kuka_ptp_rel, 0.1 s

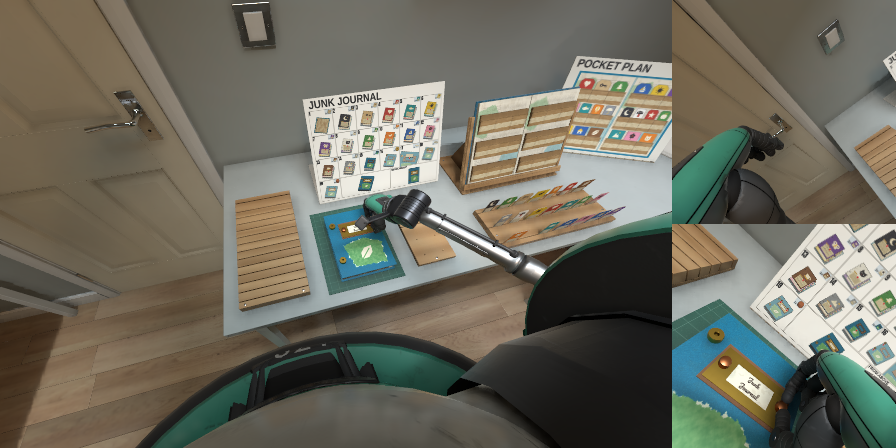R joints 5 45 -32 109 18 -54 38, 435 -218 1, 1 0 -100, 99 10 1, 1, tips 17 34 106, 19 57 108, 6 45 62, -10 43 56, -22 41 51. L joints 103 70 -57 116 86 -102 43, 405 274 507, 0 0 -100, -100 0 0, 96, tips 15 12 123, 21 -106 124, 4 -106 125, -13 -107 122, -28 -104 102. Torso joints 359. Base. Head -14 54. Camera 81 -17 579, 54 -14 -83, -25 -97 1

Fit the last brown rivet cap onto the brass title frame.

R: PTP_REL {A1 -0.17, A2 0.28, A3 0.16, A4 0.32, A5 0.11, A6 -0.04, A7 0.07}
R: GRIP(2.0)
R: SET_thumb({thumb_x 0.0, thumb_y -2.0, thumb_z 1.0})
R: SET_index({index_x 0.0, index_y 3.0, index_z 1.0})
L: PTP_REL {A1 0.02, A2 0.13, A3 0.06, A4 0.13, A5 0.09, A6 -0.01, A7 0.02}
